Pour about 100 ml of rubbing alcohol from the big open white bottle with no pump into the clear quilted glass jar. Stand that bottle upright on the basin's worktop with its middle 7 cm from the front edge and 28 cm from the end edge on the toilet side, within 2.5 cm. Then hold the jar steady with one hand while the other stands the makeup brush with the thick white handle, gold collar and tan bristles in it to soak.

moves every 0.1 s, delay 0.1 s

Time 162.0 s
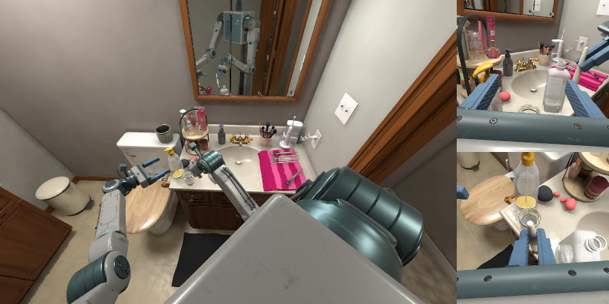C545 R456649381451570552563487577011e541653295 L421647381572505570570500428094e424620265

R468500528499508508500
R470501528499507508500
R472501527499506508500
R477500523499505507500
R482500518499505505500
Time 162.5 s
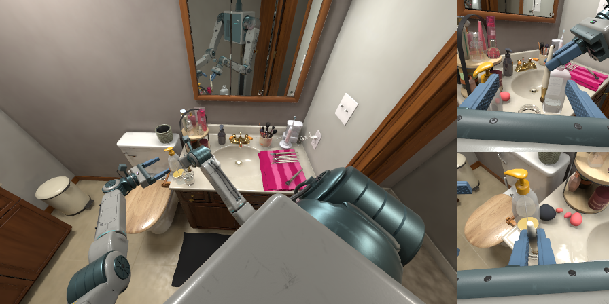C545 R443650393449566555572497570011e529650301 L421647380572505570570500428094e424621265

R489499511500503503500
hold
hold
hold
R503500497502500502500
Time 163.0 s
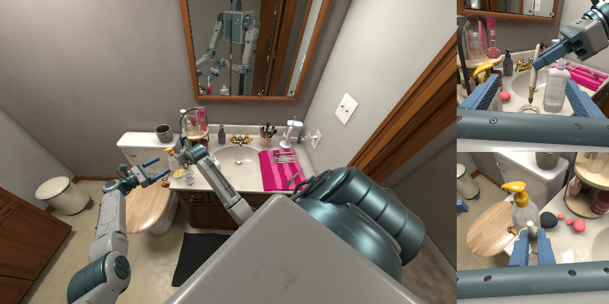C545 R440650397449564557574500567011e525649304 L421647380572505570570500428094e424621265

R504502495504500504500
R507504491507500506500
R509505488510500508500
R512506485511500510500
R512506485512500511500
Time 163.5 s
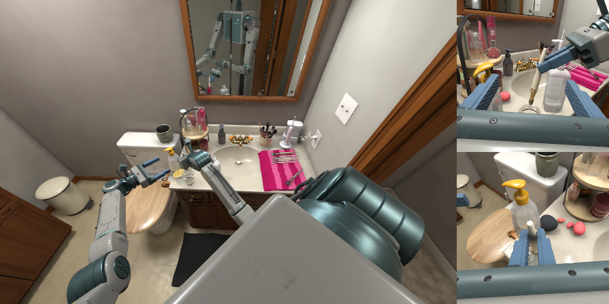C545 R442652394444555562574500567011e530651299 L421647380572505570570500428094e424621265

R511505487510500509500
R508503490508500507500
R505501493505500504500
hold
hold
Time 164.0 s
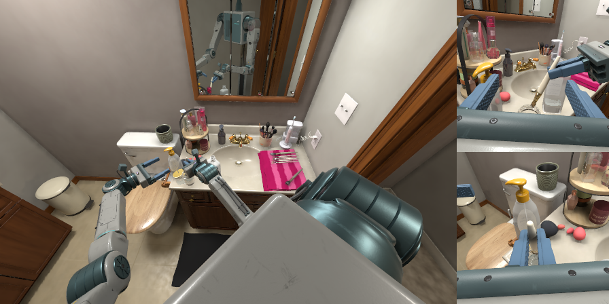C545 R445654391439541568574500567011e538653289 L421647381572505570570500428094e424620265

hold
hold
R500498499 L501499498
L501501498e498500502
Re498505503 L501504498e498503502
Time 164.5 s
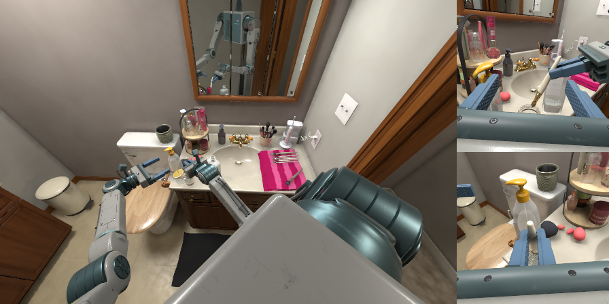C545 R445654390439541568574500567011e539654289 L421647380572505570570500428094e424620265

Re498509504 L500507498e498506502
Re497511505 L500510498e498509502
Re497514505 L500512499e498512502
Re496516506 L500514499e498514502
Re496518507 L500516498e498517502
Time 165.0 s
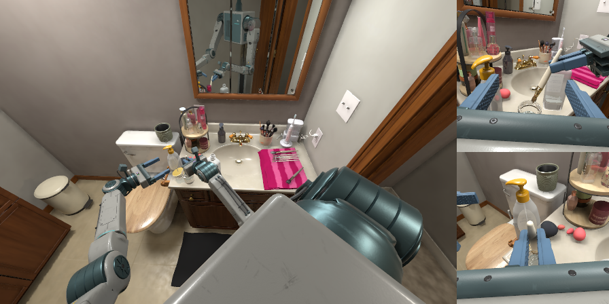C545 R446652389439541568574500567011e538655288 L421649379572505569570500428094e424622264

R500497499e495519508 L500519498e498519501
Re494521509 L501521498e498521501
Re494523510 L501523498e498522502
Re493523510 L500524498e498523502
Re493524511 L500525498e497523502
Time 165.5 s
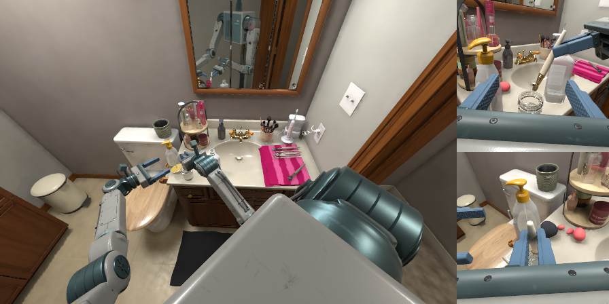C545 R448642388438541567573500568011e541654291 L424649378571505571571500429094e429622262

Re492524511 L500526498e497523502
Re492523512 L500526499e497523502
Re491523512 L500527499e497523502
Re491523513 L500527498e497523502
Re490523513 L500527498e497523502
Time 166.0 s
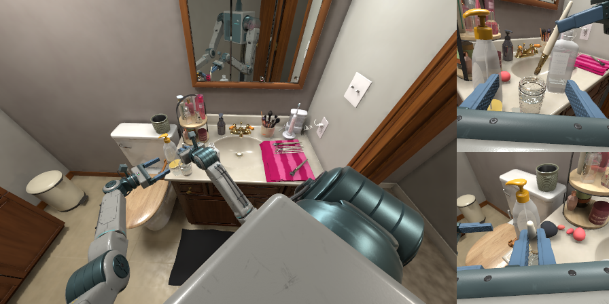C545 R447631389439541568574500567011e536653295 L423650379572505570570500428094e425621264

Re490522513 L501526498e498524502
Re490522514 L501525498e498524502
Re490521514 L501524498e498524501
Re489521514 L500522498e498524501
Re489520514 L500521498e499525501
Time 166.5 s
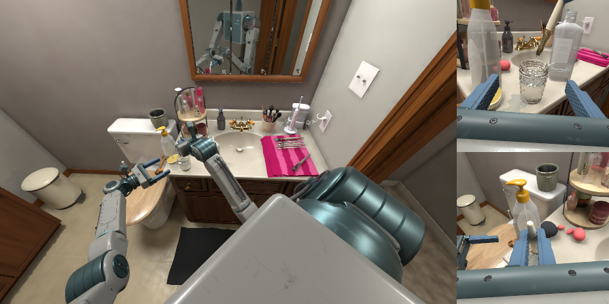C545 R450622387438541567574500568011e535653299 L425652377571505570570500429094e428623262

R500499499e489520515 L500519499e500525501
Re490517513 L501517499e500522501
Re491514511 L501514499e499517501
Re493510508 L501512498e498512501
R500499498e495508506 L500510498e498509501
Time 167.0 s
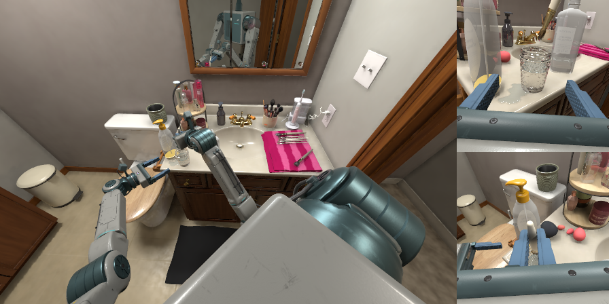C545 R448609386439541567574500567011e529648303 L424647376571505570570500429094e427621260

Re496506505 L500507498e498506501
L500504498e498503501
Le498500501
hold
hold
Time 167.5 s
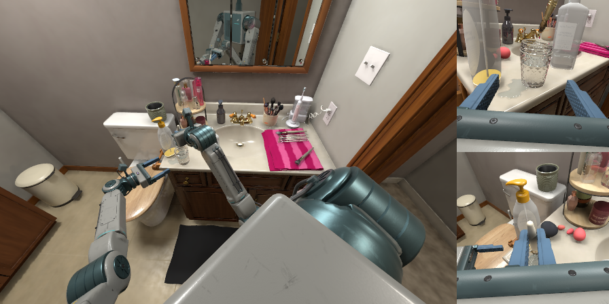C545 R446608389439541568574500567011e525650308 L422649379572505570570500428094e425623264

hold
Le499501501
Re497504505 L500498499e500506500
R500498499e494507508 Le502513500
Re492510511 Le503518499
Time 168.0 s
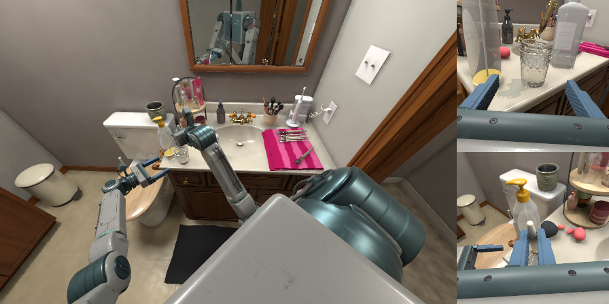C545 R446607389439541568574500567011e525649308 L421648379572505570570499428094e425623264

Re490512513 Le504522499
Re488514515 L500497498e504525499
Re487515516 Le504526499
Re486515516 Le504527500
Re486515516 L501498499e503525501
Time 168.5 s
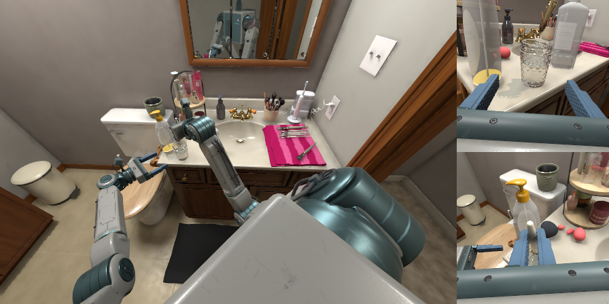C545 R446603384439541568574500567011e521650308 L421644374572505569570500428094e427629258

Re487513516 Le502523502
Re488512514 Le501521502
Re490510512 Le501517502
R500499498e492508509 L500499498e500514502
Re494506506 Le499509501
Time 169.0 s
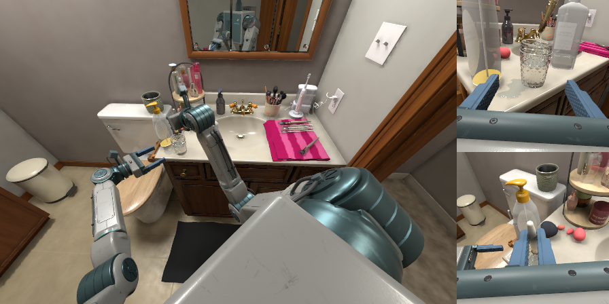C545 R448590388439541568574500567011e518644318 L424632378572505570570500428094e431627261

hold
hold
hold
hold
L504500502501501500494
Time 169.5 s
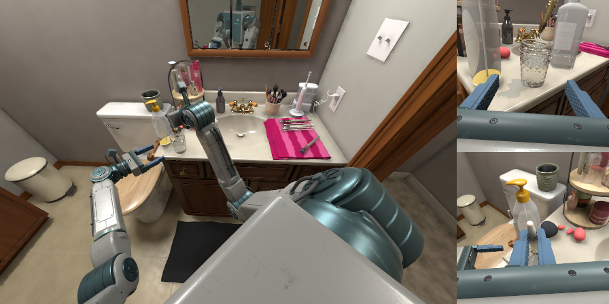C544 R446585386438541567574500568011e515640319 L422626376571505570570500429094e431624260

L508500506501503500500
L514500513501505500500
L518499517501506500500
L523499520501506500500
L525499521501506500500
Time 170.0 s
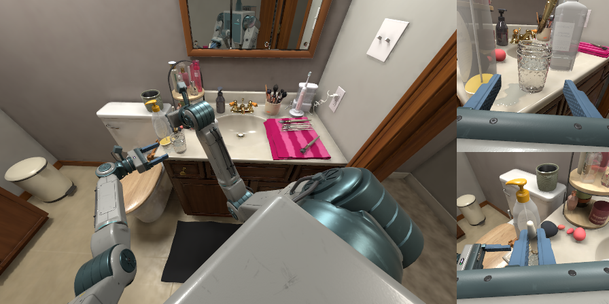C544 R446585386438541567574500568011e515640319 L426627381575504566566500425088e429619264

L525499520500505500500
L523498519
L521498516
L519498513500500500500
L516499510
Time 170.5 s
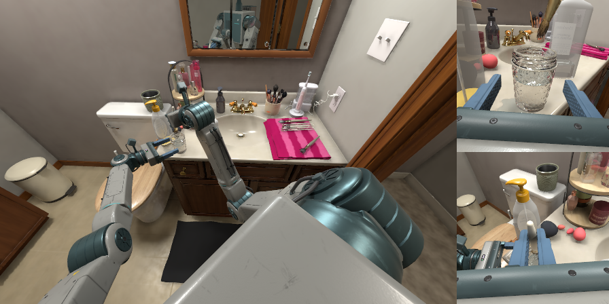C544 R446585386438541567574500568011e515640318 L436627389578504562562500422088e428607273

L514498508
L511498506
L508498505
L506498503
L504498501
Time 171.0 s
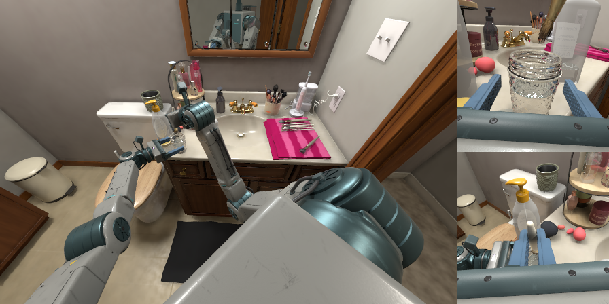C544 R446585386438541567574500568011e515640318 L441627394578503562562500422088e428600277

L503498499
hold
hold
hold
hold
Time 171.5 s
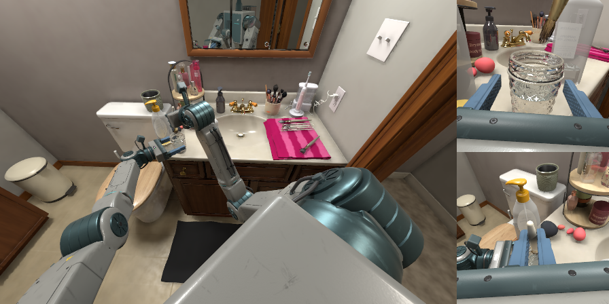C544 R446585386438541567574500568011e515640318 L442627394578503562562500422088e427597278

hold
L501498497500500500497
hold
hold
hold
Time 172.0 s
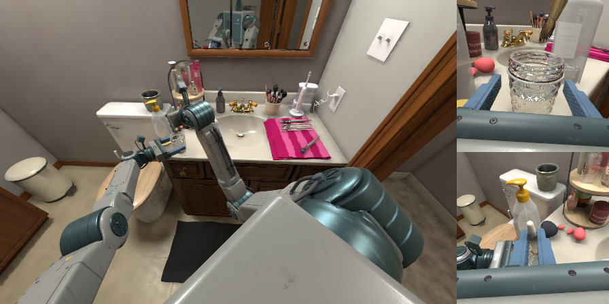C544 R446585386438541567574500568011e515640318 L442627394578504562562500422085e427597278

L500497497500500500497
hold
L500497497500500500497
hold
L501498497501500500497
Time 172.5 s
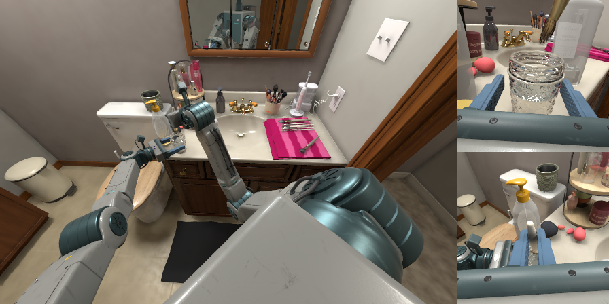C544 R446585386438541567574500568011e515640318 L442627395578504562562500422079e427596279

hold
L501498497500500500497
hold
L500497496500500500497
hold
